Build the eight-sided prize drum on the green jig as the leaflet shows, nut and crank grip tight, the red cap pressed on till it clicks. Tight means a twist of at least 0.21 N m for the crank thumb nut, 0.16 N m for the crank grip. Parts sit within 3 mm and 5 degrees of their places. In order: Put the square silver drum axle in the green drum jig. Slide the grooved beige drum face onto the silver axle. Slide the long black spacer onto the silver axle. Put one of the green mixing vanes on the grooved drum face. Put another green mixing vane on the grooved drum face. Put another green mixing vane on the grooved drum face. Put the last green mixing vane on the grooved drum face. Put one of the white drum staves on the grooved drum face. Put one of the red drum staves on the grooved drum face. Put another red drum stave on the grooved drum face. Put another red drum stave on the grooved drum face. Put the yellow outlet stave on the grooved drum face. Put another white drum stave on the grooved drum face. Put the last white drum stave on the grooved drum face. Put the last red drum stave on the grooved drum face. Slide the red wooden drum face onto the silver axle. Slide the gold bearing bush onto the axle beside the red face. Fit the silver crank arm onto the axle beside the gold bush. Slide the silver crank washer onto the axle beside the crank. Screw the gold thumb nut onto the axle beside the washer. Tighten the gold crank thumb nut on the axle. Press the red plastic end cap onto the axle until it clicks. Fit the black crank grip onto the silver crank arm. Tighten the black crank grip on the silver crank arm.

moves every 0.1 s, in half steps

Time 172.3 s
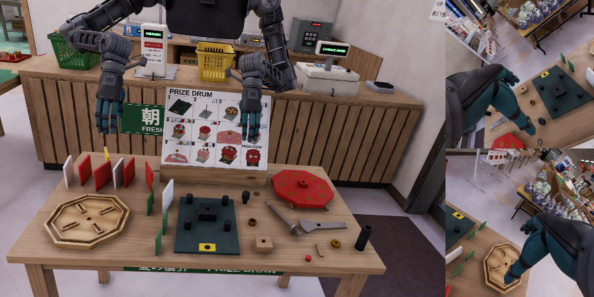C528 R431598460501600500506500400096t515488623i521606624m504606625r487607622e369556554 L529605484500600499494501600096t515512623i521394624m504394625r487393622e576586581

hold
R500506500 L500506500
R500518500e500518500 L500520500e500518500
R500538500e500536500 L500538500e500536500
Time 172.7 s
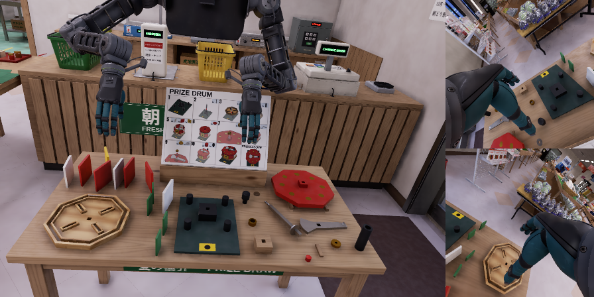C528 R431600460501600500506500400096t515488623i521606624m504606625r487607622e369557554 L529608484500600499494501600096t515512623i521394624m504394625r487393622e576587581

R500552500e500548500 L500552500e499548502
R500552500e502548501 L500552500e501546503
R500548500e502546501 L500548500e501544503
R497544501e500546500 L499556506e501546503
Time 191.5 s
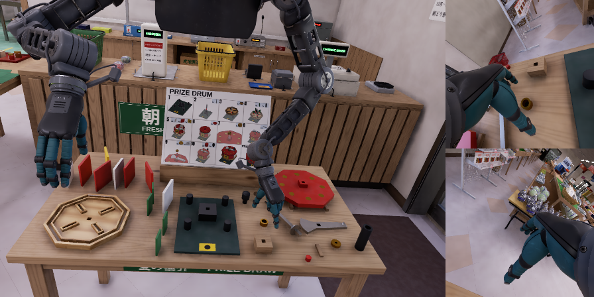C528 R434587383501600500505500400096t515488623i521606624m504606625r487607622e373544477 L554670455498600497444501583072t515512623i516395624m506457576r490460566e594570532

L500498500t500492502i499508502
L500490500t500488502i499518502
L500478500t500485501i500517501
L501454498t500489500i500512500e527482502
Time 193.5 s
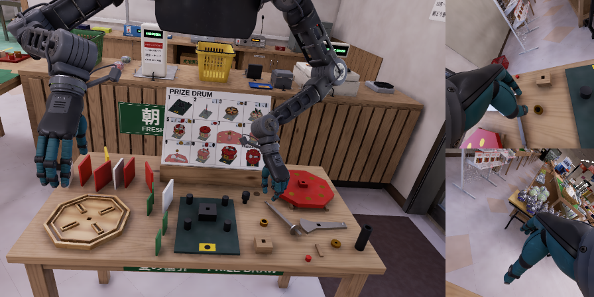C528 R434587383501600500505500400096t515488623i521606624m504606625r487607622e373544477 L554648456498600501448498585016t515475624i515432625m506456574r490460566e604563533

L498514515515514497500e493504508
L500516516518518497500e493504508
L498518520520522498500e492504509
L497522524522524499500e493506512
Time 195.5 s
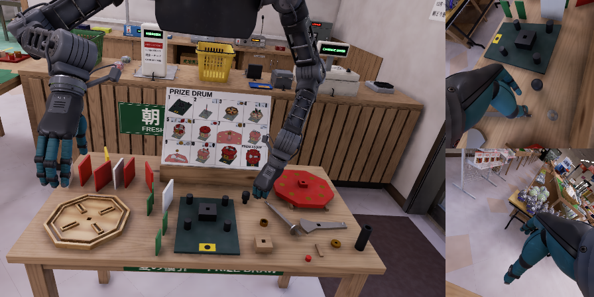C528 R434587383501600500505500400096t515488623i521606624m504606625r487607622e373544477 L552664478512593535561466571016t515475624i515432625m506456574r490460566e592568551

L510506503482530515500e487500522
L511506502481528512500e487500522
L513506501480526511500e487500522
L514506499479524508500e486500520
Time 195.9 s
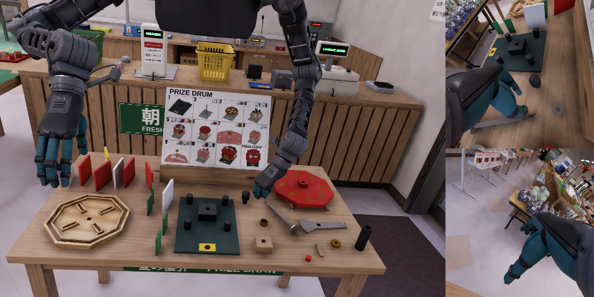C528 R434587383501600500505500400096t515488623i521606624m504606625r487607622e373544477 L554666478508598520577481561016t515475624i515432625m506456574r490460566e590568555

L519506499478522506500e488498521
L520506498476518505500e489498519
L520504498477516503500e490498517
L520502498480514502500e491498516
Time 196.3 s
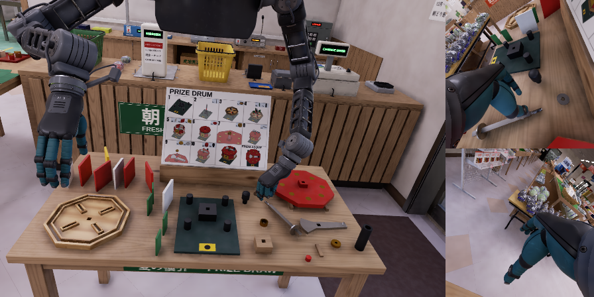C528 R434587383501600500505500400096t515488623i521606624m504606625r487607622e373544477 L558667477506600504585493552016t515475624i515432625m506456574r490460566e587567559

L520502498481512501500e490498513
L518504497482510499500e490498513
L517502498485508498500e493498512
L517502498488506497500e494498510
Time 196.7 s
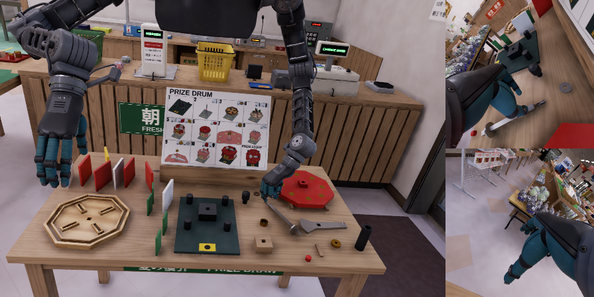C528 R434587383501600500505500400096t515488623i521606624m504606625r487607622e373544477 L561667476506599491589498545016t515475624i515432625m506456574r490460566e586567562

L514502499489504498500e495498509
L510500499489504498500e496498507
L507500500e497500505
L504500500497502498500
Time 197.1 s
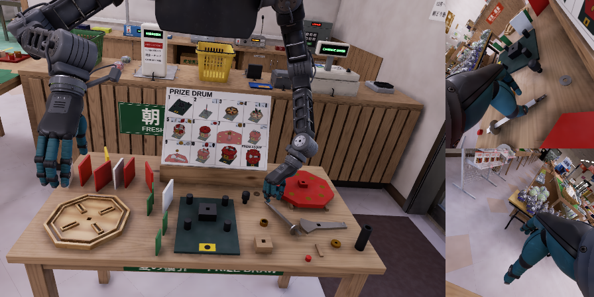C528 R434587383501600500505500400096t515488623i521606624m504606625r487607622e373544477 L564667476507599484590500543016t515475624i515432625m506456574r490460566e585566563

hold
hold
hold
L502512501
L502524501
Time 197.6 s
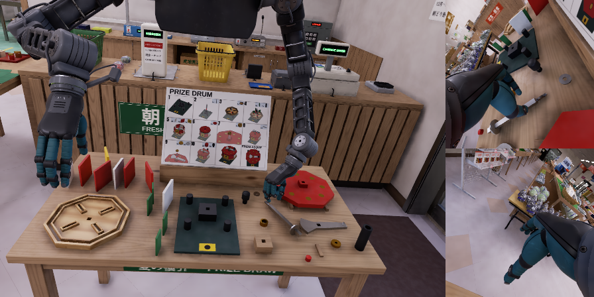C528 R434587383501600500505500400096t515488623i521606624m504606625r487607622e373544477 L564668476508598484590500543016t515475624i515432625m506456574r490460566e585567563

L500534500
L498536499
L499534502500502500500
L500526500
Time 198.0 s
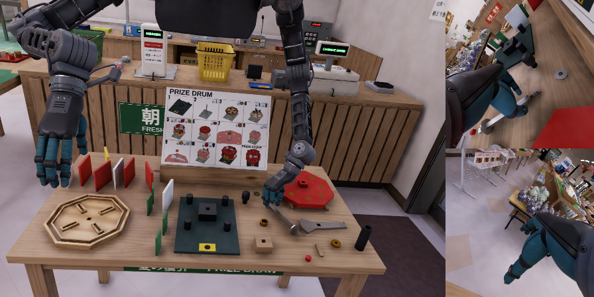C528 R434587383501600500505500400096t515488623i521606624m504606625r487607622e373544477 L564675476507598484591500542016t515475624i515432625m506456574r490460566e583570560

L502516501
hold
hold
Lt500496500i500503500
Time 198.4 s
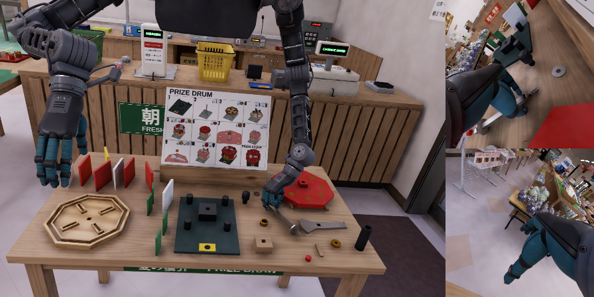C528 R434587383501600500505500400096t515488623i521606624m504606625r487607622e373544477 L564677476507598484591500542016t515475624i515432625m506456574r490460566e582570558

hold
Lt500496500i500503500
Lt500497500i500504500
Lt500497500
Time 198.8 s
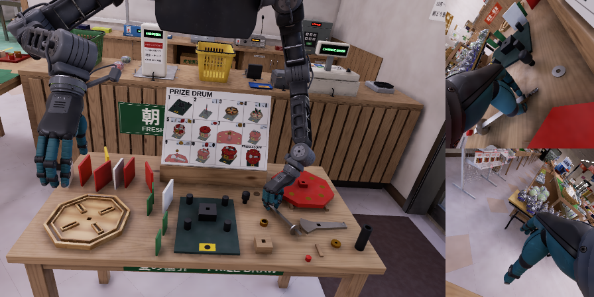C528 R434587383501600500505500400096t515488623i521606624m504606625r487607622e373544477 L564677476507598484591500542010t515471624i515435625m506456574r490460566e582570558

Lt500497500i500504500
Lt500497500i500504500
Lt500497500i500504500
Lt500497500i500504500
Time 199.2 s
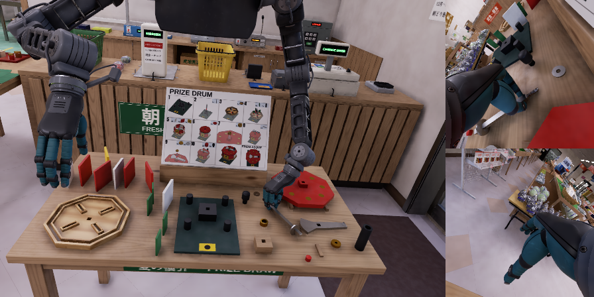C528 R434587383501600500505500400096t515488623i521606624m504606625r487607622e373544477 L564677476507598484591500542003t515467624i516441625m506456574r490460566e582570558

Lt500502500i500504500
Lt501500500i500501500
Lt501495499i501504499m500500498r500500499
L500500500i501504498m500500497r500500497
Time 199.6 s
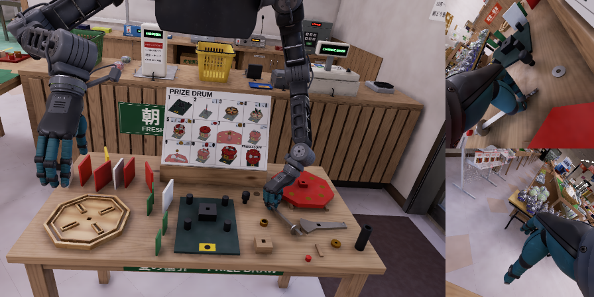C528 R434587383501600500505500400096t515488623i521606624m504606625r487607622e373544477 L564677476507598484591500542002t515466624i516442626m506456573r490460565e582570558

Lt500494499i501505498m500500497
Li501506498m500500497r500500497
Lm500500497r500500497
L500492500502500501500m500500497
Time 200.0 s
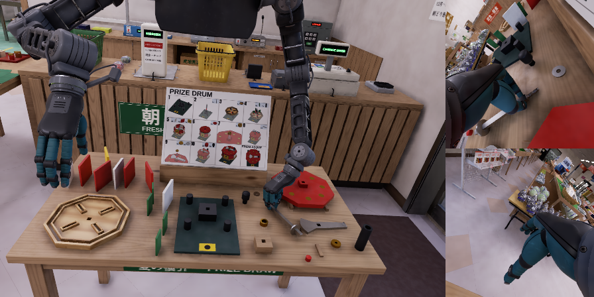C528 R434587383501600500505500400096t515488623i521606624m504606625r487607622e373544477 L564677476507598484591500542002t515466624i516443625m506456569r490460561e582570558

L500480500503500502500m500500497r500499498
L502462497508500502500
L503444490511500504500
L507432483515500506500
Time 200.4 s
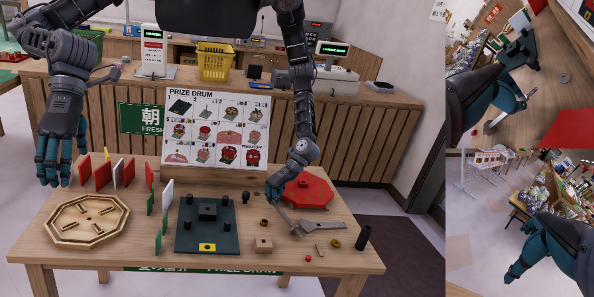C528 R434587383501600500505500400096t515488623i521606624m504606625r487607622e373544477 L564670475506599488591500542002t515466624i516443625m506456567r490459560e586568560

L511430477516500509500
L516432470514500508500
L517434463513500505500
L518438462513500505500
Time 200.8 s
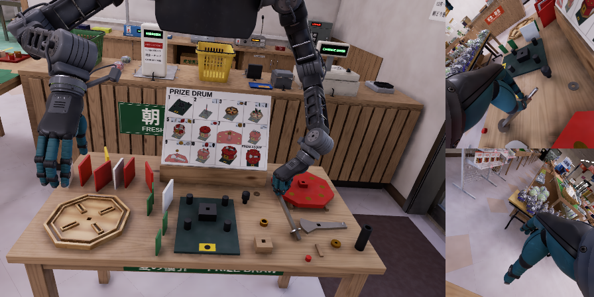C528 R434587383501600500505500400096t515488623i521606624m504606625r487607622e373544477 L567656470501600498591500542001t515465624i517444625m506456567r490459560e593565557

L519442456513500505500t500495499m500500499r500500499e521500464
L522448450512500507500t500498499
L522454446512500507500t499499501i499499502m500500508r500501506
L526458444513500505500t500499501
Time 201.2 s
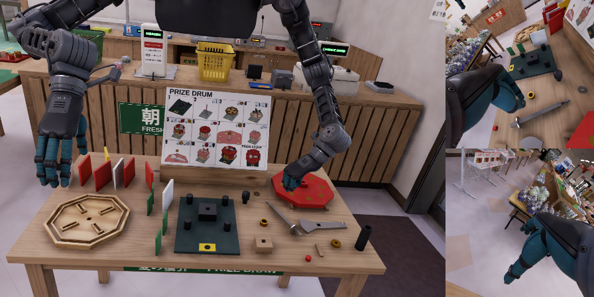C528 R434587383501600500505500400096t515488623i521606624m504606625r487607622e373544477 L572644460496600508591500542000t515461624i516446625m506457571r490460563e598565548

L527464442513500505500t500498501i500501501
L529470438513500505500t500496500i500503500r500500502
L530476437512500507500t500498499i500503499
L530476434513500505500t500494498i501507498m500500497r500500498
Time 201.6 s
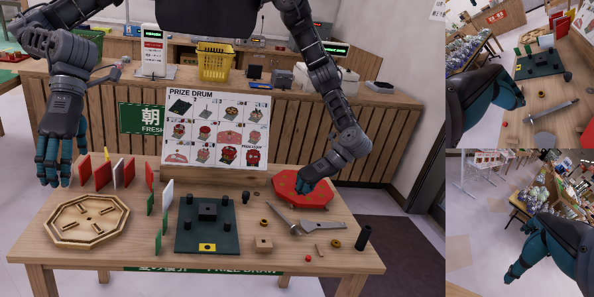C528 R434587383500600500505500400096t515488623i521606624m504606625r487607622e373544477 L578638448492598517591500542000t515460624i516448626m506456574r490460566e600566534

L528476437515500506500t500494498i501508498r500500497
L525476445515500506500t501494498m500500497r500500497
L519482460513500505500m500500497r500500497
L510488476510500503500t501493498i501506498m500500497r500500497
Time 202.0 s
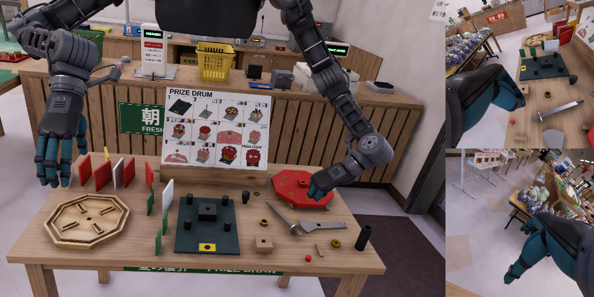C528 R434587383500600500505500400096t515488623i521606624m504606625r487607622e373544477 L582633438488596527591500542000t515461624i517450625m506456570r490460562e600565519

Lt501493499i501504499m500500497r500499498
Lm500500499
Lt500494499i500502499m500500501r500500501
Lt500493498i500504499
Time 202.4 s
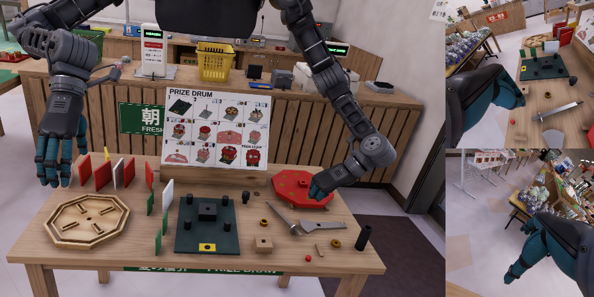C528 R434587383501600500505500400096t515488623i521606624m504606625r487607622e373544477 L582633438488595528591499542000t515460625i517449625m506456569r490459561e600565517

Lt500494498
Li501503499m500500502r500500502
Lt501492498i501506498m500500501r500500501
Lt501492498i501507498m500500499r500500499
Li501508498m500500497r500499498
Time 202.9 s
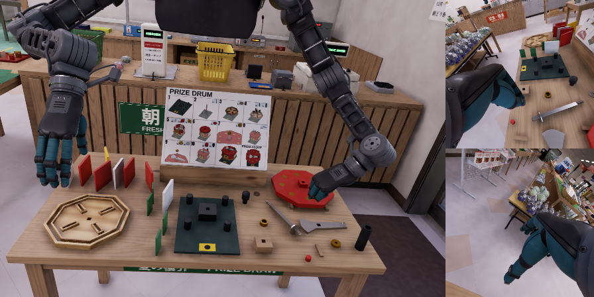C528 R434587383501600500505500400096t515488623i521606624m504606625r487607622e373544477 L582633438488595528591499542000t514458625i516447626m506456570r490459562e600565517

L498494503t501495498i501506498m500500498
L497484510t501503500i500497500m500500502r500500502
L488482532494500499500t501513500i499487500m500500505r500501504
L475490562487500495500t500516500i498485500m500500505r500501505
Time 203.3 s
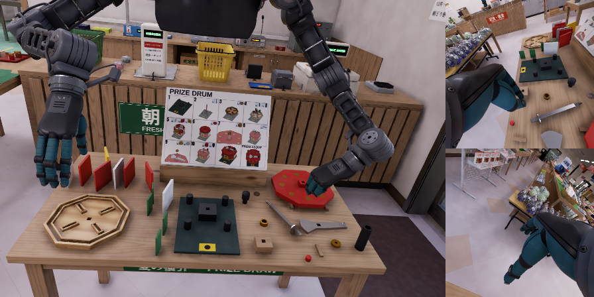C528 R434587383501600500505499400096t515488623i521606624m504606625r487607622e373544477 L581630442489596525591500542001t515465625i516441626m506456572r490459564e601565521

L461508591482502492500
L455522604476502490500
L454536605472502488500
L456554602470502487500
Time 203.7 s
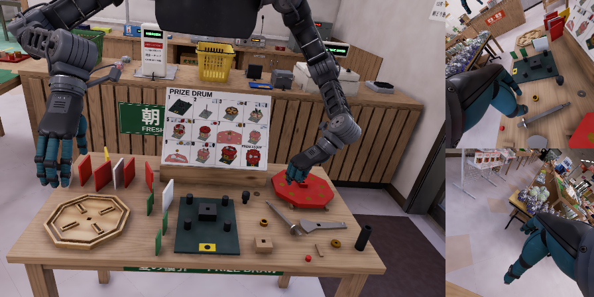C528 R434587383501600500505500400096t515488623i521606624m504606625r487607622e373544477 L572636461497600508591499541015t515475625i515433626m506456574r490460566e602562546

L462574584470502487500
L471594564472502488500e445508574
L482606543474502489500
L488610525477500491500
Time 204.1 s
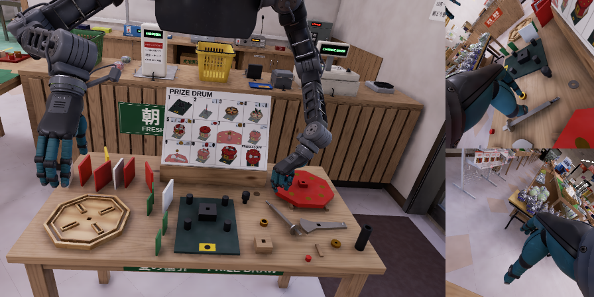C528 R434587383501600500505500400096t515488623i521606624m504606625r487607622e373544477 L567652472504600491592500540016t515475625i515433626m506456574r490460566e592563562

L495594513483500493500
L498566503
L500536500
hold
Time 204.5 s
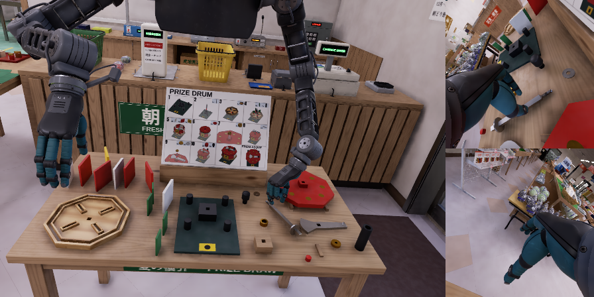C528 R434587383501600500505500400096t515488623i521606624m504606625r487607622e373544477 L567667473507598483592500540016t515475625i515433626m506456574r490460566e587567560

hold
L500500500
hold
L500502500
L499510502
L499522502
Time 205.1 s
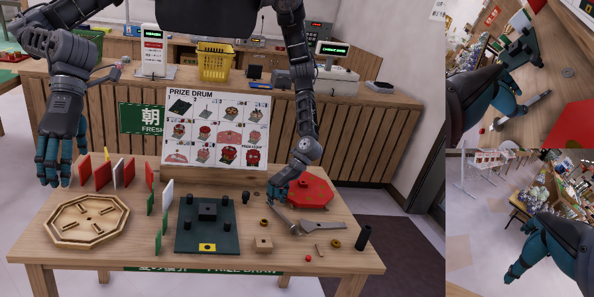C528 R434587383501600500505500400096t515488623i521606624m504606625r487607622e373544477 L567668473507598484592500540016t515475625i515433626m506456574r490460566e586568560

L499532502
L499538502
L500534500
L500526500
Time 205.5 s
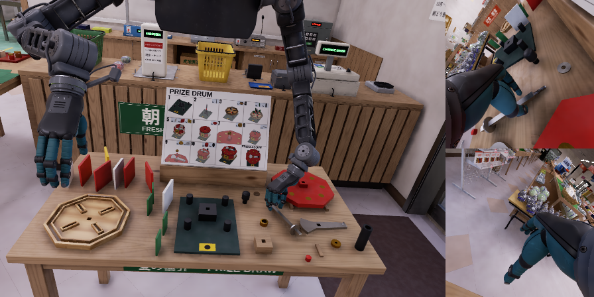C528 R434587383501600500505500400096t515488623i521606624m504606625r487607622e373544477 L566675473507598484592500540016t515475625i515433626m506456574r490460566e584570556

L500514500
hold
hold
L500502500t501493500i501507500
hold
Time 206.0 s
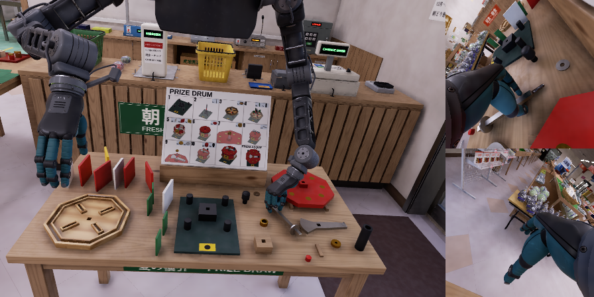C528 R434587383501600500505500400096t515488623i521606624m504606625r487607622e373544477 L566677473507598484592500540014t515474625i515433626m506456574r490460566e583571555

Li501508500
Lt500495499i501509499
Lt500495500i501508499
Lt499500500i501508499
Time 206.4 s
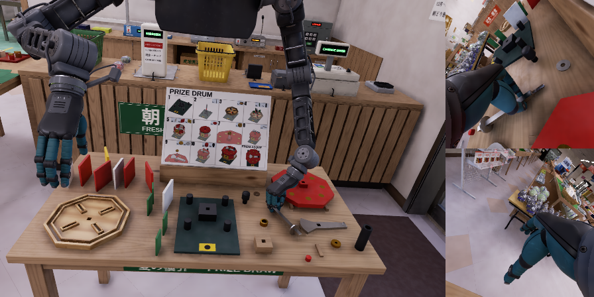C528 R434587383501600500505500400096t515488623i521606624m504606625r487607622e373544477 L566677473507598483592500540003t515466624i516441626m506456574r490460566e583571555

Lt500500499i501504499
Lt500495498i501507497m500500498r500500498
L503496502i501506498m500500497r500500497
L502482501504500500500t501493498m500500497
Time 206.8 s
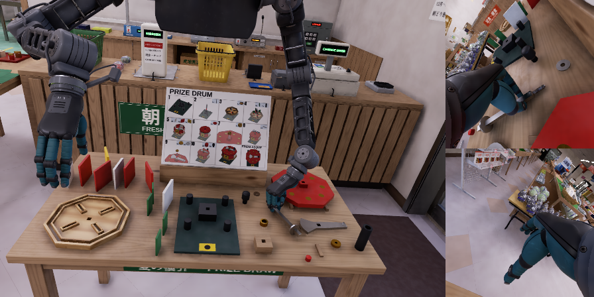C528 R434587383501600500505500400096t515488623i521606624m504606625r487607622e373544477 L566677473507598484592500540002t515467624i516444625m506456572r490460564e583571556

L502460497510500503500m500500497r500500497
L504440489515500506500t501495499i501504499m500500497r500500497
L509430480517500507500
L512428472517500507500i501505498r500499499
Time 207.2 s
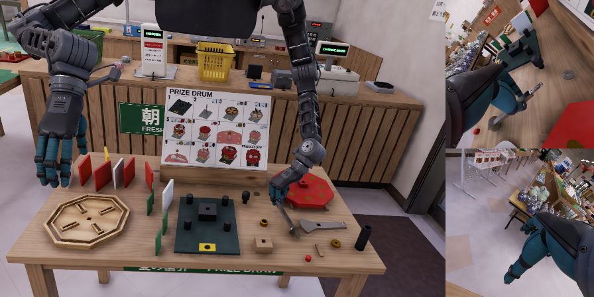C528 R434587383501600500505500400096t515488623i521606624m504606625r487607622e373544477 L567666472504600492592500540002t515466624i516443626m506456569r490460561e589568556

L514432464515500506500
L517436459515500506500i500506498m500500499r500499499
L520440454515500506500t500494498
L523444449515500506500m500500499e518502453
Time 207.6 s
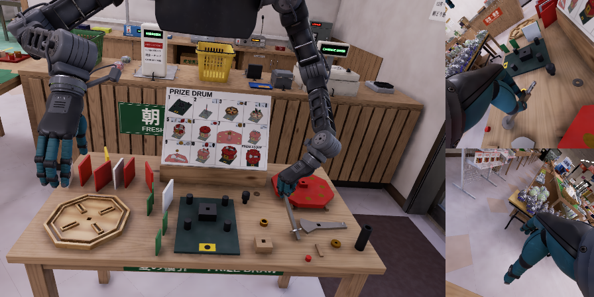C528 R434587383501600500505500400096t515488623i521606624m504606625r487607622e373544477 L570653465499600503592500540002t515467624i516443626m507456568r490458560e596566550

L524450444515500506500m500500499r500500499e515504446
L524456440514500508500i501506498
L528464437515500506500
L530470434515500506500
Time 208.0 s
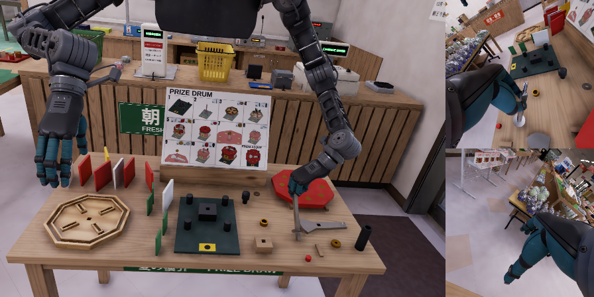C528 R434587383501600500505500400096t515488623i521606624m504606625r487607622e373544477 L575644453494599513592500540002t515467624i516444626m507456567r490458559e599567537

L528474433515500506500
L526476436517500507500
L522476446515500506500
L517478459513500505500
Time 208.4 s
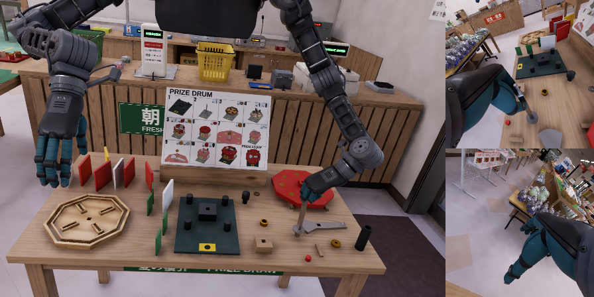C528 R434587383500600500505500400096t515488623i521606624m504606625r487607622e373544477 L581639441490597524592500540002t515467624i516444626m507456567r490458559e599567521

L512484475510500503500
L505492487t502494499m500500499
hold
hold
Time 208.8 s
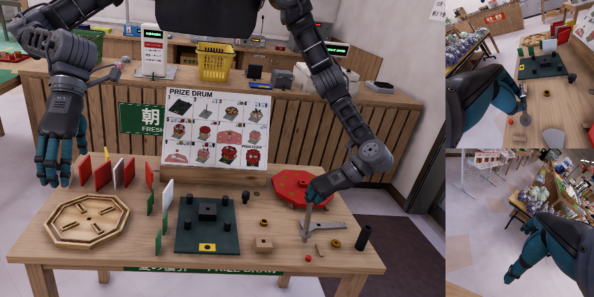C528 R434587383501600500505500400096t515488623i521606624m504606625r487607622e373544477 L582637438488595528592500540002t515467624i516444626m507456566r490458559e599566515

hold
L500486500t502492498i501507498
L497470501t502485495i502513495
L486448504500502500500t502480492i503519492m500500499r500499499
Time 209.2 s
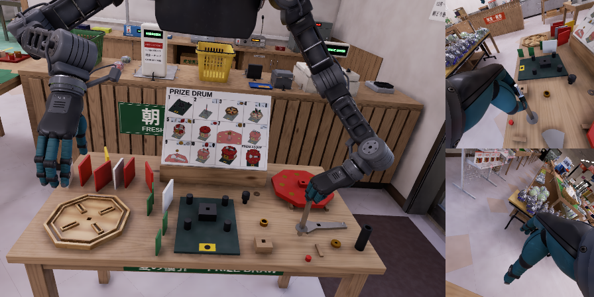C528 R434587383501600500505500400096t515488623i521606624m504606625r487607622e373544477 L582635438488595528592500540001t516466624i516444626m507456566r490458559e600565516

L467438509502504501500m500500498r500499498
L438440515503510502500t503480493i504520492m500500497r500499498
L414452519505512503500r500499498
L399468522507514504500
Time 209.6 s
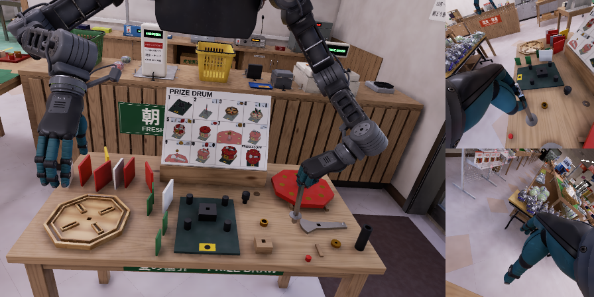C528 R434587383501600500505500400096t515488623i521606624m504606625r487607622e373544477 L571623441489595530594500535000t516465624i516444626m507456564r490457557e601565520

L394478523508514502500
L394484523506514501500
L394488523505514503500
L394492523505514503500
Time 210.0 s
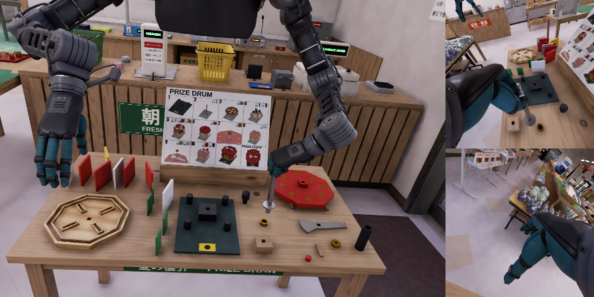C528 R434587383501600500505500400096t515488623i521606624m504606625r487607622e373544477 L552620445491593535596499527000t516465624i516444626m507456563r490457556e596569519

L394494523506514501500
L391494524506514501500
L393498525506514501500
L394502523505514503500
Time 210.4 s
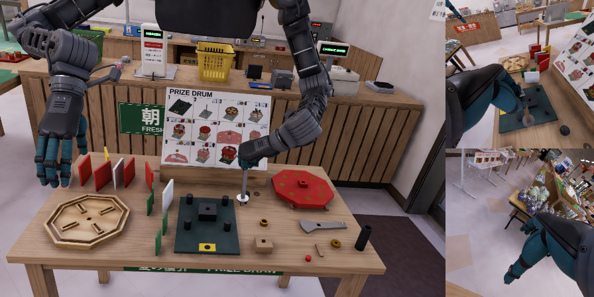C528 R434587383500600500505500400096t515488623i521606624m504606625r487607622e373544477 L528619451495592540599499515000t516465624i516444626m507456563r490457556e588573515

L395506524505512503500
L402512521504508500500e443522487
L417522519503506499500
L446526512502502501500
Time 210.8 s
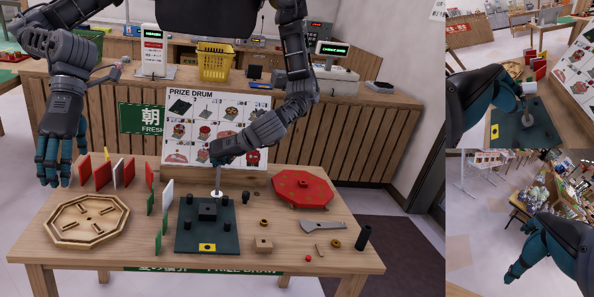C528 R434587383500600500505500400096t515488623i521606624m504606625r487607622e373544477 L508622455497590543600499509000t516465624i516444626m507456563r490457556e577577512

L474526505
L493516500
L497506501
hold
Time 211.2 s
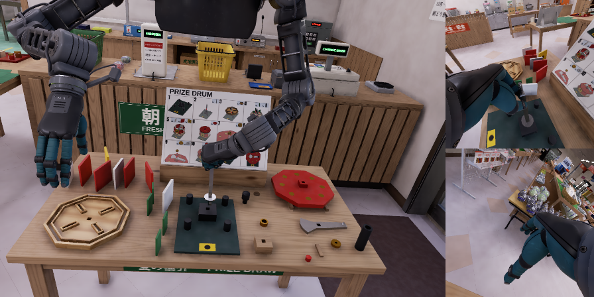C528 R434587383501600500505500400096t515488623i521606624m504606625r487607622e373544477 L504626456496590543600500509000t516465624i516444626m507456563r490457556e574578512

hold
hold
L500500500496500502500
L502502501495500504500
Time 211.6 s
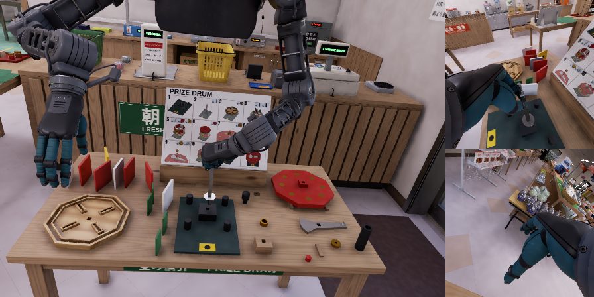C528 R434587383501600500505500400096t515488623i521606624m504606625r487607622e373544477 L504626456496591542600501509000t516465624i516444626m507456563r490457556e575578512

hold
hold
hold
L500504500497500501500
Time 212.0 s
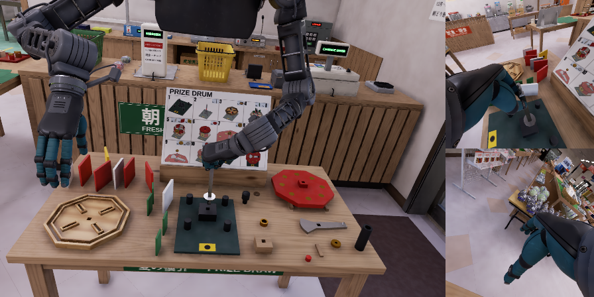C528 R434587383501600500505500400096t515488623i521606624m504606625r487607622e373544477 L505627456495591541600502509000t516465624i516444626m507456563r490457556e575578513

L500508500
L500512500496500502500
L501510498496500502500
L500508500
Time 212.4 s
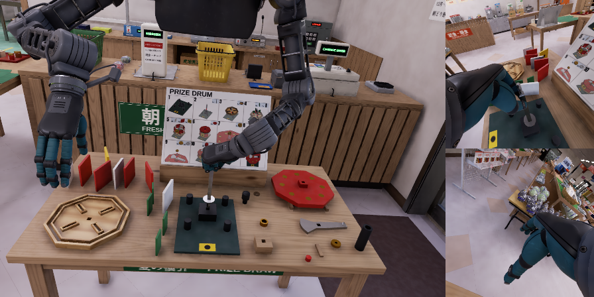C528 R434587383501600500505500400096t515488623i521606624m504606625r487607622e373544477 L504629456494592539600503508000t516465624i516444626m507456563r490457556e575578514

L500506500
L500508500
L500508500
L500508500
